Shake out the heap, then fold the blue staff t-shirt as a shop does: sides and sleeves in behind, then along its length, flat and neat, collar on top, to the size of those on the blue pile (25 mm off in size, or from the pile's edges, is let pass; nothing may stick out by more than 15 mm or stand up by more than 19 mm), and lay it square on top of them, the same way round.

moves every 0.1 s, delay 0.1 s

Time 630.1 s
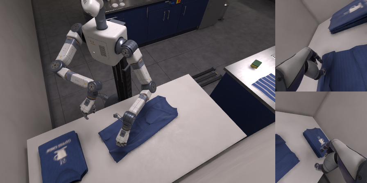C554 R420733367495600493444491418029t515516624i515577626m507543574r490541566l479539560e365688433 L473773333497599488542512590009t515470623i515436625m506457574r491460566l479461559e524738430

L520500508497485502500t501493499i501508498m500500497r500500497l500500498
L520500507497486502500t500501500i499499500m500500501r500501500l500500501
L519500506497487501500t500502501r500500501l500500501
L518500506498488501500t499504501m500500502
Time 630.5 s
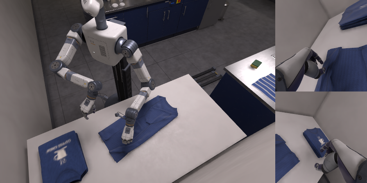C554 R420733367495600493444491418029t515516624i515577626m507543574r490541566l479539560e365688433 L481773336497599483522517596006t515469624i516438625m506457573r490460565l479461559e523741440

L516500506498489501500
L515500505498490501500
L513501505498492501500
L508500503499495501500
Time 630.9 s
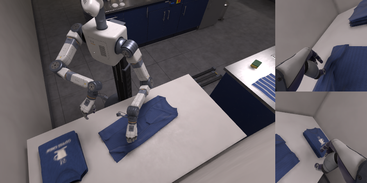C554 R420733367495600493444491418029t515516624i515577626m507543574r490541566l479539560e365688433 L487773338498598480507520598010t515471624i515436625m506456574r490460566l479461560e521744447

hold
hold
hold
L494508499498497499500
L489515499496494499500t500499500
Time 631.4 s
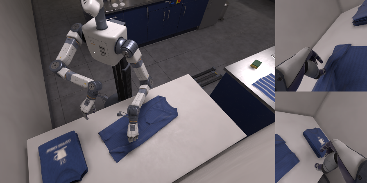C554 R420733367495600493444491418029t515516624i515577626m507543574r490541566l479539560e365688433 L489773339498598479504521598010t515471624i515436625m506456574r490460566l479461560e520744449

L485518499495493499500t501494499i501504499m500500499r500500499l500500499
L486516499495492499500t500499500i500499500m499500500r500500499l500501500
L489516499495492499500t500496499i500503499m500500499
L491515499495492500500t500501501i500500501m500500501r500500501e477506509
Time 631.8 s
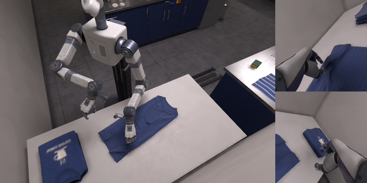C554 R420733367495600493444491418029t515516624i515577626m507543574r490541566l479539560e365688433 L484779338502596474496526596006t515468624i516437625m506456574r490460565l478461559e509749452

L494515500495493500500t500497500i500502500m500500499r500499500l501500500e484503507
L495513501495493499500t501492498i501507498m500500497r500499498l501499498e487503506
L496512501t500501500i499500500m500500501r500500501l500499500e492502504
L498511500i499498501m500500502r500501501e500500500
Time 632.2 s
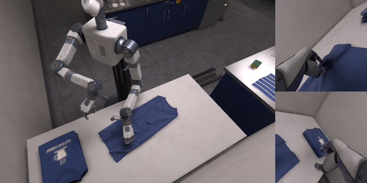C554 R421733367495600493444491418029t515516624i515577626m507543574r490541566l479539560e365688433 L481785337505594467486533593001t515465624i516440624m506456573r490459565l479461559e502750455

L499510499m500500502l500500501e505498497
L500510499e507498496
L500508499e507499496
L501507499e507499496
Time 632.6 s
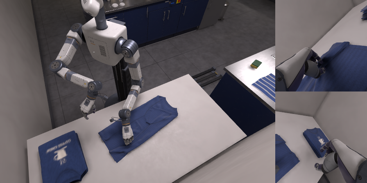C554 R420733367495600493444491418029t515516624i515577626m507543574r490541566l479539560e365688433 L481789337506594467485534593006t515468624i515438625m506457574r490460566l479461560e502750454

L500505499e505499497
hold
hold
hold
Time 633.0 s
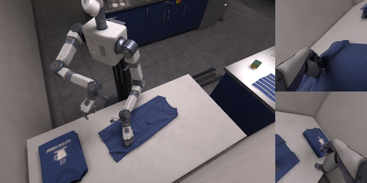C554 R420733367495600493444491418029t515516624i515577626m507543574r490541566l479539560e365688433 L481791337506594467485534593006t515468624i515438625m506457574r490460566l479461560e504750453

L501501499t500497499i500503499
L501502497t501491498i502509498m500500498r500499498l500500498
Lt501487496i502513496m500500497r500500497
Lt501489496i502511496m500500497r500500497l501500497
Lt501492497m500500497r500500497
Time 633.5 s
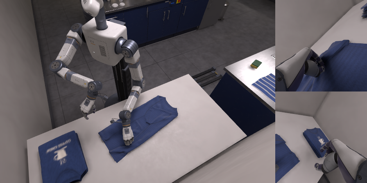C554 R420733367495600493444491418029t515516624i515577626m507543574r490541566l479539560e365688433 L481792336506594467485534593000t516459622i517448623m506456572r490460564l478461558e504750453

Lm500500497r500500497l501499498
Lm500500497r500500497l500500498
Lm500500497r500500497l500500498
Li501506498m500500497l500500498
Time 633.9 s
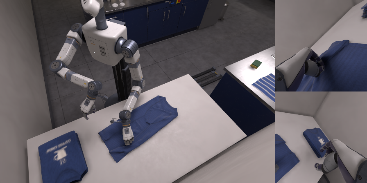C554 R420733367495600493444491418029t515516624i515577626m507543574r490541566l479539560e365688433 L481791336506594467485534593000t516458622i517448623m506456568r490460560l479460554e504750453

Lm500500497r500499497l500499498
Lm500500497l500499498
Lm500500497l500499498
Lm500499498r499499499
Ll500499499
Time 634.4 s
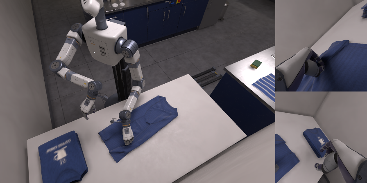C554 R420733367495600493444491418029t515516624i515577626m507543574r490541566l479539560e365688433 L481791336506594467485534593000t516458622i517448623m507456564r490459557l478459552e504750453

Lm500499499r500499499
L500498500r500498499
L499495501
L498492503
L497492505
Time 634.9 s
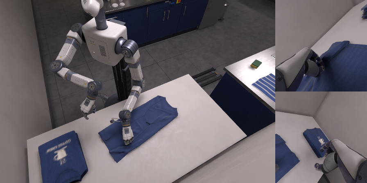C554 R420733367495600493444491418029t515516624i515577626m507543574r490541566l479539560e365688433 L481790336506594467485534593000t516458622i517448623m507455563r490457556l478458551e504750453

L497493505
Lt499503503i499497503m500502512r500503510l501503509
hold
Lt499501502i499500501
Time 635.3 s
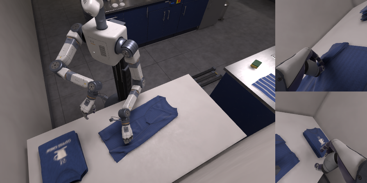C554 R420733367495600493444491418029t515516624i515577626m507543574r490541566l479539560e365688433 L480788338506594467485534593000t515460623i517446625m507457569r490459561l479461556e504750454

Li500502500
L501499499501500500500t500503500i500497500
L501499498503500501500t500502500i500498500
L502499497505500501500t500505500i499494500
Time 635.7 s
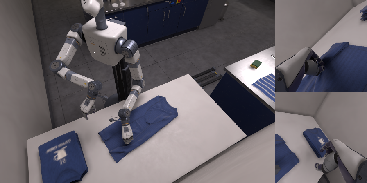C554 R420733367495600493444491418029t515516624i515577626m507543574r490541566l479539560e365688433 L480788338506594468485533593000t515462624i516445626m507457574r490460566l479461560e505750454

L502500497505500501500t500502500i499498500
L502500497505500501500t500505500i499495500
L501500497505500501500t500502500i500498500
L501500496505500501500t500506500i499494500
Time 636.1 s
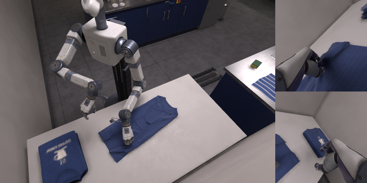C554 R420733367495600493444491418029t515516624i515577626m507543574r490541566l479539560e365688433 L481788337505597474484526595003t515466624i516440626m507457575r490460566l479461560e506749450

L501501497505500501500
L501503497
L501506499
L500507500
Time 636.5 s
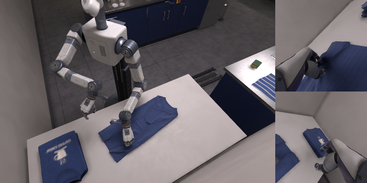C554 R420733367495600493444491418029t515516624i515577626m507543574r490541566l479539560e365688433 L481789336503598479484521596010t515471624i515436626m507457575r490460566l479461560e507748447

L500507500
L500505500
hold
hold
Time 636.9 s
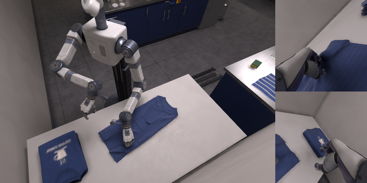C554 R420733367495600493444491418029t515516624i515577626m507543574r490541566l479539560e365688433 L481791336503598479484521596010t515471624i515436626m507457575r490460566l479461560e506749447

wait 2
L500503500
L500504500t500498500i500502500
L500504501
Li500501500
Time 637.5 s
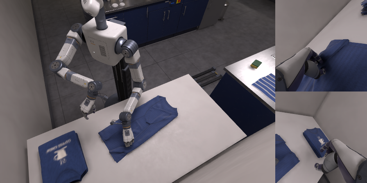C554 R420733367495600493444491418029t515516624i515577626m507543574r490541566l479539560e365688433 L481792336503598479484521596009t515470624i515436626m507457575r490460566l479461560e506749447

Lt501499500
Li500502500
Lt501496499i501506498m500500499l500500499
Lt501491498i502511497m500500497r500500497l500500497
Lt501491497l501500497
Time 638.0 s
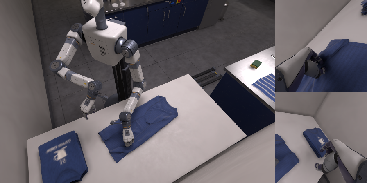C554 R420733367495600493444491418029t515516624i515577626m507543574r490541566l479539560e365688433 L481792336503598479484521596005t515468624i515439625m507457574r490460566l479461560e506749447

L500501500t501492498i501507498m500500497r500500497
Lt501492498i501507498m500500497r500500497l501499497
Lt500493498m500500497
Lt500492497i501508497m500500497r500500497l500500498
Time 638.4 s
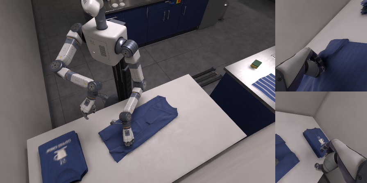C554 R420733367495600493444491418029t515516624i515577626m507543574r490541566l479539560e365688433 L481793336503598479484521596000t516461622i517447623m507457570r490460562l479461556e506749447

Lt500491497i501509497m500500497r500499497l500500498
L500501500m500500497l500500498
Lm500500497r500499498l500499498
L500501501i501507497m500500497r500499498
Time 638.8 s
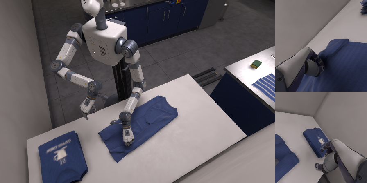C554 R420733367495600493444491418029t515516624i515577626m507543574r490541566l479539560e365688433 L481793336503598479484521596000t515458622i517449623m507456566r490459558l479460553e506749447

Lt501492498m500499498l500499499
Lm500499498r500499499l500499499
Lr499499499
Li501509497r499499499
hold
L499498501
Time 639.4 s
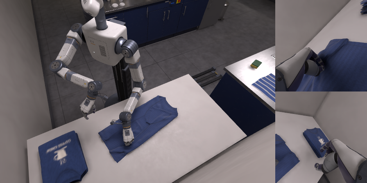C554 R420733367495600493444491418029t515516624i515577626m507543574r490541566l479539560e365688433 L481793336503598479484521596000t515458623i517448624m507455563r490458556l478459551e506749448

L499496502t502491497i502510496r500499500
L500492503
L500490503
L500492502t501490496
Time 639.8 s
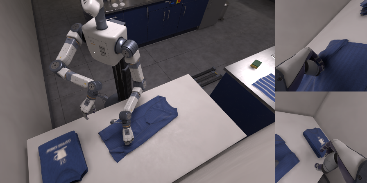C554 R420733367495600493444491418029t515516624i515577626m507543574r490541566l479539560e365688433 L481791337503598479484521596000t515459623i517449624m507455563r490457556l478459551e506749448

hold
Lt500499501i499500501m499501512r500503510l501502509
L500500499
Li500502500
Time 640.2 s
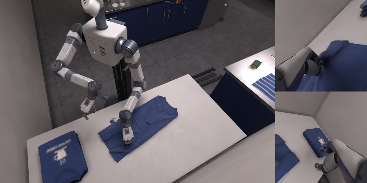C554 R420733367495600493444491418029t515516624i515577626m507543574r490541566l479539560e365688433 L481789338503598479484521596000t515459623i517448625m507456566r490458559l478460553e507749448

L501499499501500500500t501497499i501504499m500500502l500500501
L503497496505500501500t501496499i501505499m500500498r500500498l500500498
L506496492508500501500m500500497r500500497
L507500489511500501500m500500497r500500497l500500497
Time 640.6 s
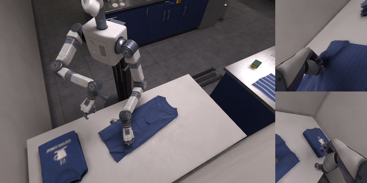C554 R420733367495600493444491418029t515516624i515577626m507543574r490541566l479539560e365688433 L481788337503599483484517597000t515459624i517448626m506457573r490460565l479461558e507748447

L505505491511500502500t501495498i501505498m500500497r500499498
L503508494507500501500m500500497r500499498l500499498
L501509499r500499498
L500506500t501494499i501506499
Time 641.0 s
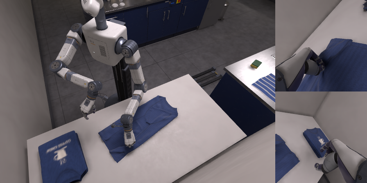C554 R420733366495600493444491418029t515516624i515577626m507543574r490541566l479539560e365688433 L483791334501600495484505599000t515459624i517448625m506457569r490459562l478460556e508746439

L499502501t501489497i501511496l501500499
L498500502t502485495i502516494m500499498r500499498l501500498
L497500504t502483494i502516493m501500497r500499497
L497500505t503481494i503515494l500499498
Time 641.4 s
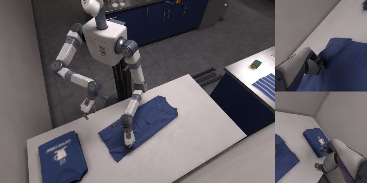C554 R420733367495600493444491418029t515516624i515577626m507543574r490541566l479539560e365688433 L483792334501600495484505599000t514460625i517451625m506456567r490458560l479460554e508747439

L496500506m500500497r500499497l500499498
L496500506
L496500505m500499498l500499499
L497500505
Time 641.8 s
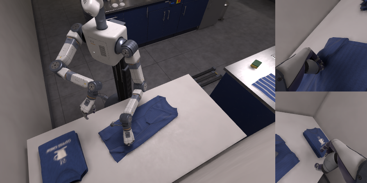C554 R420733367495600493444491418029t515516624i515577626m507543574r490541566l479539560e365688433 L481791337501600495484505599000t513458625i517450625m506456564r490457557l478459552e507747441

L497500505m500499499l500500499
L497500505
L496500505
L496500505
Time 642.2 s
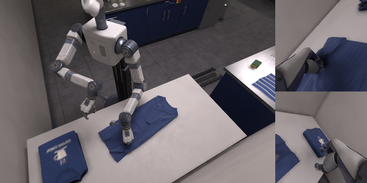C554 R420733367495600493444491418029t515516624i515577626m507543574r490541566l479539560e365688433 L480791339501600495484505599000t513458625i517450625m506455563r490457556l478458551e507748442

L496500505
L497500505
L497500505
Lt502498499i500499500m500501502r500500502l501501502
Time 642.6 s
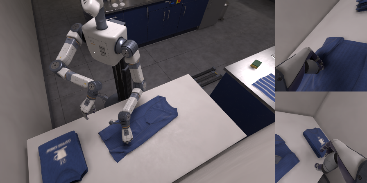C554 R420733367495600493444491418029t515516624i515577626m507543574r490541566l479539560e365688433 L479791341501600495484505599000t513458625i517450625m506455563r490457556l478458551e506748444

Lt502499499m500501506r500502505l501502504
Li500499500m500501507r500502506l501502506
L500500500m500501507r500501506l500501505
Lm500500505l500500504
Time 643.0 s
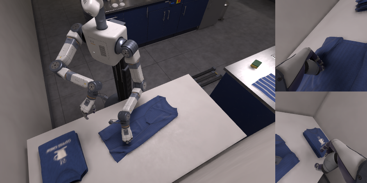C554 R420733367495600493444491418029t515516624i515577626m507543574r490541566l479539560e365688433 L478791341501600495484505599000t513461625i517450625m506456569r490459562l479461556e506748445

Lm500500503r500500503l500500502
hold
Lm500500501l500500501
hold
hold
hold
Lt501497499
hold
hold
Li500499500
Lt501496499
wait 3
Lt501497499i500498500
hold
hold
Lt501496499
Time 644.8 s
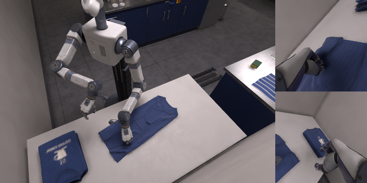C554 R420733367495600493444491418029t515516624i515577626m507543574r490541566l479539560e365688433 L478791341501600495484505599000t513461625i518450625m506456573r490459565l479461559e506748445

Li500499500
hold
hold
Li500498500
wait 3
Lt501497499
hold
hold
Lt501496499
Lm500500499r500500499l501500499
hold
L500499500
L501495498
L502489496
L503484494
L503482494t501497499i500498500
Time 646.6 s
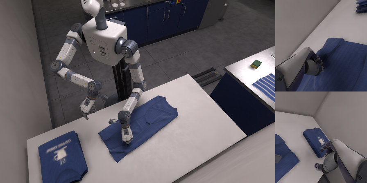C554 R420733367495600493444491418029t515516624i515577626m507543574r490541566l479539560e365688433 L479789340501600495484505599000t513461625i518450625m506456573r490459565l479461558e506748444

L503482494
L503484495
L502490496t501496499
hold
